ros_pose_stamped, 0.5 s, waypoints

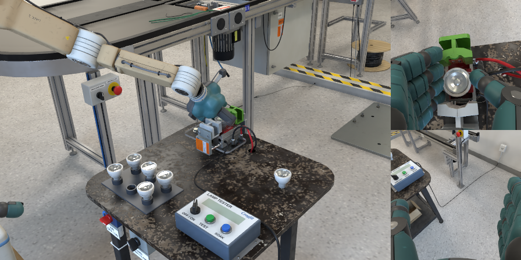R 622 -12 1045, 60 63 -50, 69 -72 -8, 156, tips 0 -96 181, 43 93 184, 14 93 184, -14 93 184, -43 93 184. L 372 841 864, -9 67 -74, 99 -4 -16, 42, tips 0 37 180, 43 -31 183, 14 -31 183, -14 -31 183, -43 -31 183. Camera 1232 -103 1527, -63 60 -49, 71 70 -6
right_pose: {position: {x: 0.6218, y: -0.0121, z: 1.0447}, orientation: {x: -0.811, y: -0.304, z: -0.450, w: 0.219}}
right_gripper: {position: 0.1564}
right_thumb: {thumb_x: 0.0000, thumb_y: -0.0958, thumb_z: 0.1806}
right_index: {index_x: 0.0427, index_y: 0.0929, index_z: 0.1837}
right_middle: {middle_x: 0.0142, middle_y: 0.0929, middle_z: 0.1837}
right_ring: {ring_x: -0.0142, ring_y: 0.0929, ring_z: 0.1837}
right_little: {little_x: -0.0427, little_y: 0.0929, little_z: 0.1837}
left_pose: {position: {x: 0.3724, y: 0.8408, z: 0.8641}, orientation: {x: -0.693, y: -0.624, z: -0.203, w: 0.299}}
left_gripper: {position: 0.0419}
left_thumb: {thumb_x: 0.0000, thumb_y: 0.0366, thumb_z: 0.1799}
left_index: {index_x: 0.0427, index_y: -0.0311, index_z: 0.1833}
left_middle: {middle_x: 0.0142, middle_y: -0.0311, middle_z: 0.1833}
left_ring: {ring_x: -0.0142, ring_y: -0.0312, ring_z: 0.1833}
left_little: {little_x: -0.0427, little_y: -0.0311, little_z: 0.1833}

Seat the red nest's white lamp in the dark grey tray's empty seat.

right_pose: {position: {x: 0.6218, y: -0.0121, z: 1.0446}, orientation: {x: -0.810, y: -0.304, z: -0.450, w: 0.219}}
left_pose: {position: {x: 0.3706, y: 0.8255, z: 0.9285}, orientation: {x: -0.707, y: -0.609, z: -0.209, w: 0.293}}
left_gripper: {position: 0.0274}
left_thumb: {thumb_x: 0.0000, thumb_y: 0.0247, thumb_z: 0.1768}
left_index: {index_x: 0.0427, index_y: -0.0260, index_z: 0.1818}
left_middle: {middle_x: 0.0142, middle_y: -0.0250, middle_z: 0.1823}
left_ring: {ring_x: -0.0142, ring_y: -0.0242, ring_z: 0.1817}
left_little: {little_x: -0.0427, little_y: -0.0250, little_z: 0.1823}
